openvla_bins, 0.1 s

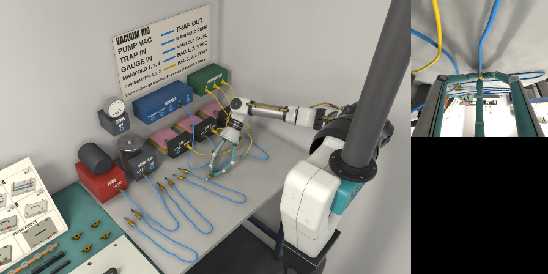R 30 146 1503, -45 89 4, 44 26 -86, 10, tips 0 -13 199, 11 8 199, -7 4 198. Base. Camera 1101, 0 -77 -64

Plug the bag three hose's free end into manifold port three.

128 127 127 128 128 128 0 128 128 128 128 128 128 128 128 128 128 128 128
